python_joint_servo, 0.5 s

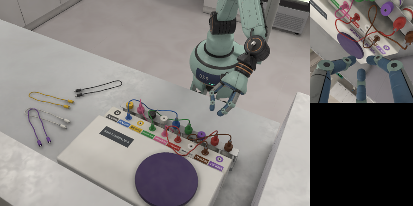R joints -32 20 92 -59 41 -29, 610 221 270, 71 -17 -68, -4 96 -29, 24, tips 0 -20 147, 17 10 147, -18 10 147. Torso joints 298. Base. Camera 1360 392 1027, -62 -35 -70, -50 86 1
arm.servo_j([-0.558, 0.355, 1.605, -1.037, 0.714, -0.503])
arm.gripper.move(0.024)
arm.move_thumb(0.000, -0.020, 0.147)
arm.move_index(0.017, 0.010, 0.147)
arm.move_middle(-0.018, 0.010, 0.147)
torso.move(0.298)
base.move(0.000, 0.000, 0.000)

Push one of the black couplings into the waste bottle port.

arm.servo_j([-0.540, 0.298, 1.672, -1.065, 0.689, -0.830])
arm.move_middle(-0.018, 0.011, 0.147)
